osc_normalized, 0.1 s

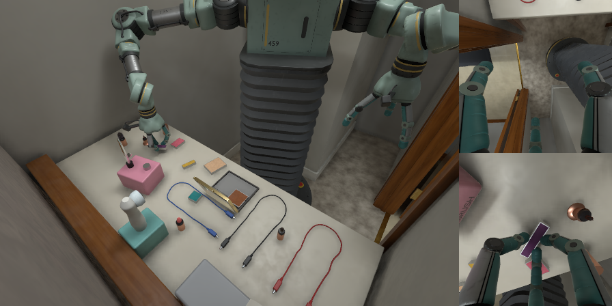R 314 -465 31, 0 0 -100, -100 -8 0, 20, tips 0 -20 147, 13 10 145, -13 10 144. L 359 274 260, 0 0 -100, 0 -100 0, 142, tips 0 82 147, 71 -41 147, -71 -41 147. Base. Camera 950 4 652, -71 -18 -68, -22 97 -3

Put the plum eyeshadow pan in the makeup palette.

[0.002, 0.016, 0.047, 0.001, 0.002, -0.055, 0.74, 0.000, 0.000, 0.000, 0.000, 0.000, 0.000, 0.000, 0.000, 0.000, 0.000, 0.000, 0.000, 0.000, 0.000, 0.000, -1.00, 0.000, 0.000, 0.000, 0.000, 0.000, 0.000, 0.000, 0.000, 0.000, 0.000, 0.000, 0.000]
